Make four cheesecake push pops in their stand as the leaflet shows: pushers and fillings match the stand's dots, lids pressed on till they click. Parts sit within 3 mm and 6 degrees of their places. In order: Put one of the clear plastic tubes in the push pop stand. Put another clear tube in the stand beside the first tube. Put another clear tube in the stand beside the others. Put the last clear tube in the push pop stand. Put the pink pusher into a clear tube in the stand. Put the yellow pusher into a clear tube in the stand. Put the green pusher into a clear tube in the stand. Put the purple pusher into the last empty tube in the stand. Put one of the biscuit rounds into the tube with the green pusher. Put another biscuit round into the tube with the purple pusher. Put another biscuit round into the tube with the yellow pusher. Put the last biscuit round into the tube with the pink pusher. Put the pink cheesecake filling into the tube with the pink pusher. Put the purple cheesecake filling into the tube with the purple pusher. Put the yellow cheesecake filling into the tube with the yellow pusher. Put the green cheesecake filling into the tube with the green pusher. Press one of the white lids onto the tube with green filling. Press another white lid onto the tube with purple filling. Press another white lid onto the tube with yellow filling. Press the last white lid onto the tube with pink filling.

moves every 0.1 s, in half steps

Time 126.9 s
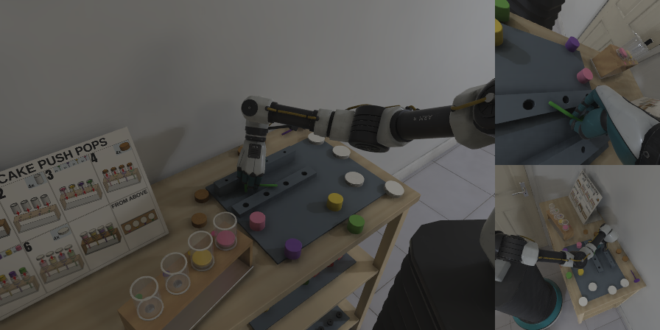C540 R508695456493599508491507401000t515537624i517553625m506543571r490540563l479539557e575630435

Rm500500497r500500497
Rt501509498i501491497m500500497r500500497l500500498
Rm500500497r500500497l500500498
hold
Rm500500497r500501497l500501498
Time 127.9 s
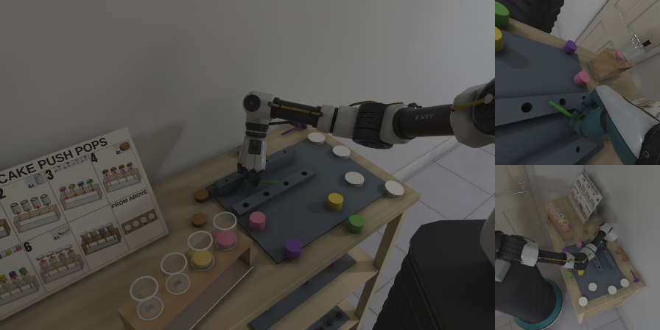C540 R508690455493599508491507401000t515537624i516553625m507544563r490541557l478541551e578629437

R510454488506510502500
R519460476512518501500t502509497r500502499
R527468464514524502500
R534480454516526502500
R535488452518528503500
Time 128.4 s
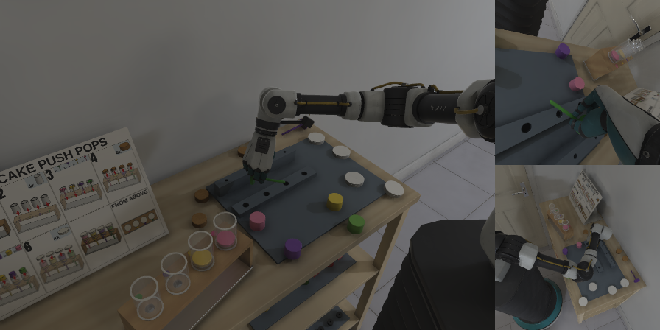C540 R513683448494598521474518405000t516537624i516553625m507545563r490543556l478542551e595622447

R535496452518528503500
R532500453518528503500
R533502451518528503500
R535506450515528504500
R538512448513524504500
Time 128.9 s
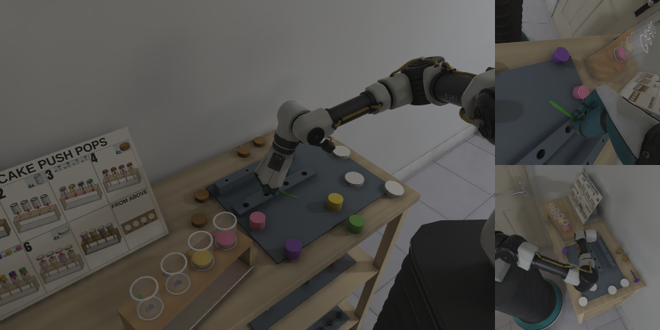C540 R522684438498593536452531418000t516537624i516553625m507545563r490543556l478542551e606609454

R538520453512518503500
R531528463508512502500
R524532476
R513532485
R507528491
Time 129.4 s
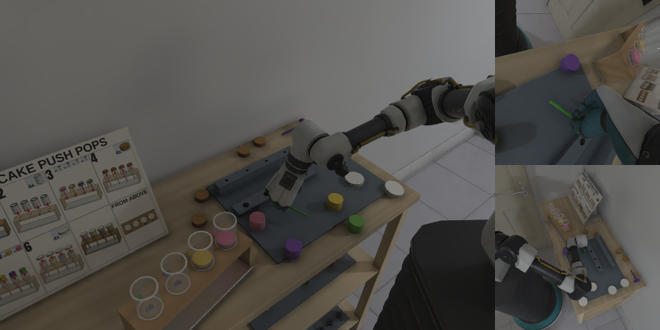C540 R528691431500591540446534423000t516537624i516553625m507545563r490543556l478542551e614619449

R502524494
R502518494
R499510496
hold
R498500499
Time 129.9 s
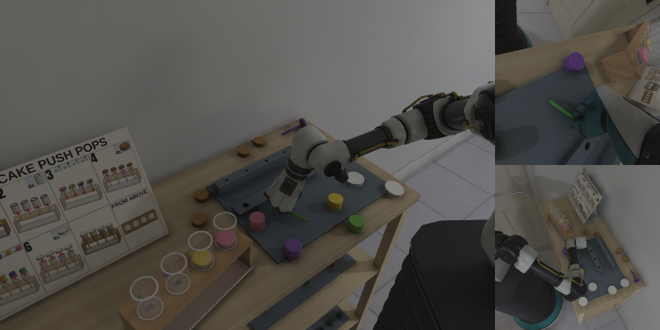C540 R528695431500591540446534423000t516537624i516553625m507545563r490543556l478542551e616627444

hold
hold
hold
R499498498
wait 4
R496500499
hold
